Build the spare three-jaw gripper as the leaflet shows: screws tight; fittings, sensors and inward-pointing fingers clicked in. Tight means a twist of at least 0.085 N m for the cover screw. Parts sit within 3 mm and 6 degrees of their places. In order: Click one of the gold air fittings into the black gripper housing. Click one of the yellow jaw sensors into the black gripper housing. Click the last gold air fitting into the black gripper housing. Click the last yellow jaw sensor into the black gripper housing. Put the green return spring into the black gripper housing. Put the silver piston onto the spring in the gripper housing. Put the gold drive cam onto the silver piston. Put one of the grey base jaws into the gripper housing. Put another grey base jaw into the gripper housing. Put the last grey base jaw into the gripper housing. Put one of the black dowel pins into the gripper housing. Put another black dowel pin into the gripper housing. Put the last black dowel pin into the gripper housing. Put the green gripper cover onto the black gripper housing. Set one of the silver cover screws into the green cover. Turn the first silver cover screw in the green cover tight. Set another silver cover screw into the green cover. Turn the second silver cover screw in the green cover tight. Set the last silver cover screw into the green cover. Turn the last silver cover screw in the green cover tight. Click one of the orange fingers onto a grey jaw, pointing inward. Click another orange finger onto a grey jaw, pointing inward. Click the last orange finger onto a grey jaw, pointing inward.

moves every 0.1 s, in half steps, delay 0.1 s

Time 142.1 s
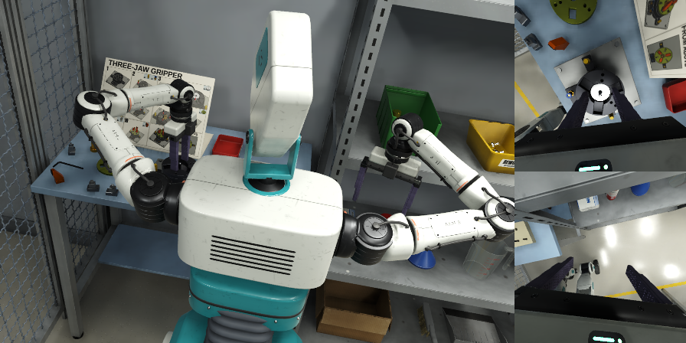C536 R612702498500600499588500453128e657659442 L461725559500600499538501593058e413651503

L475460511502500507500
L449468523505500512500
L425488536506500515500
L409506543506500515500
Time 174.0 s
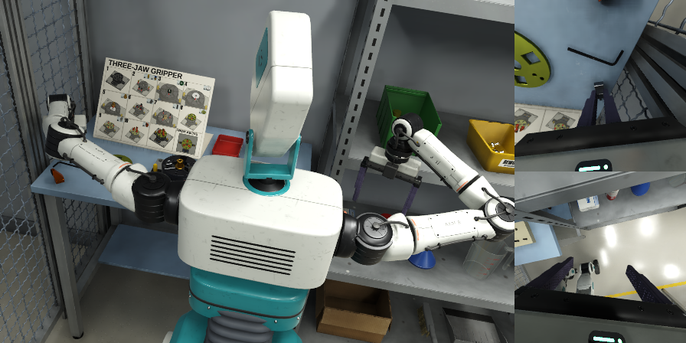C536 R612702498500600499588500453128e657659442 L363740589489588546403501475015e399667490

L504460498500502500500
L531452495500506500500
L563454488500510500500
L586462481500510500500
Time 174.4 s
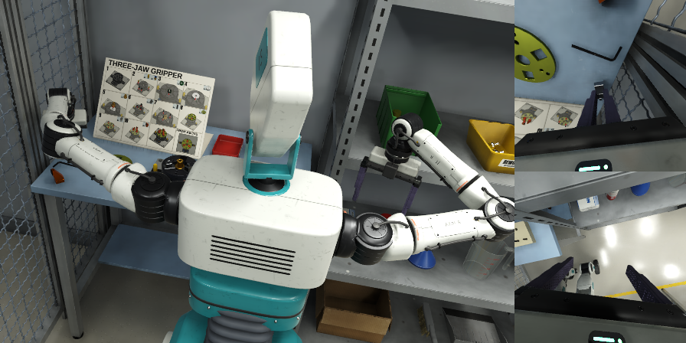C536 R612702498500600499588500453128e657659442 L367733589490588546403500478015e395663485

L599470479500510500500
L606474480498510499500
L608474481500512497500
L608474481500512497500e494490485
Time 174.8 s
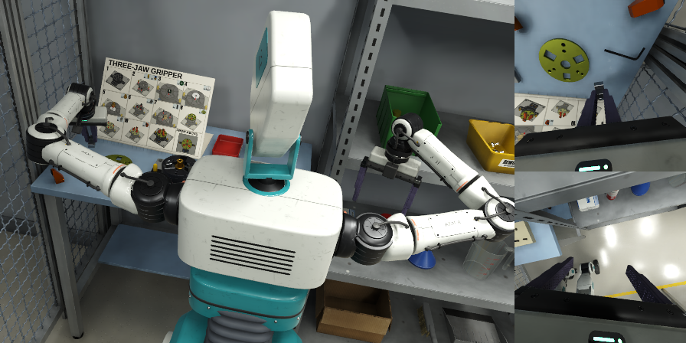C536 R612702498500600499588500453128e657659442 L389726584493588547401500485015e391662477

L605476481498510499500
L604476483498510499500
L602476481498512499500
L601474480500512500500
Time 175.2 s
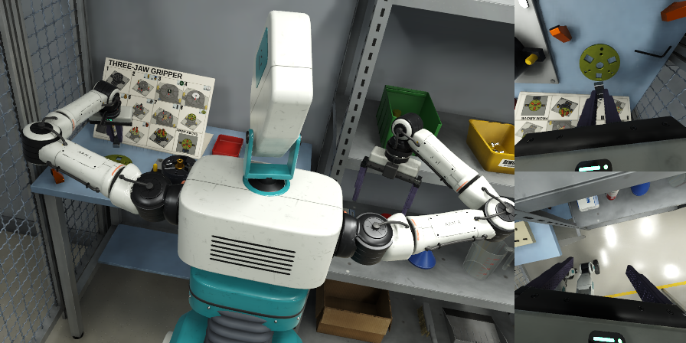C536 R612702498500600499588500453128e657659442 L411721580497588547400500493015e391660477

L602474479500510500500
L603476480498510499500
L605478481498512499500e515476523
L605480478498512499500e518472525
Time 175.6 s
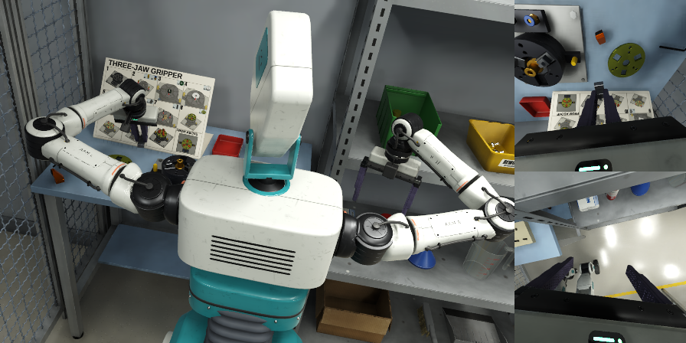C536 R612702498500600499588500453128e657659442 L434715576500588547400500501015e394657481

L605480478501510498500
L605480478500510500500
L598482480498510499500
L571508484498510499500
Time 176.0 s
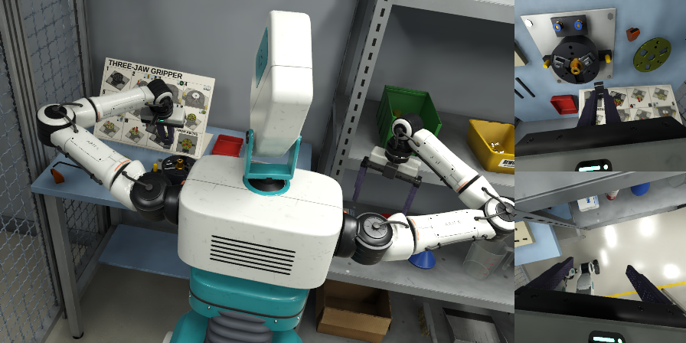C536 R612702498500600499588500453128e657659442 L457711571504588547400500509015e400651489

L539536491501508498500
L515546497501506498500e502506504
L504540498
L501522498
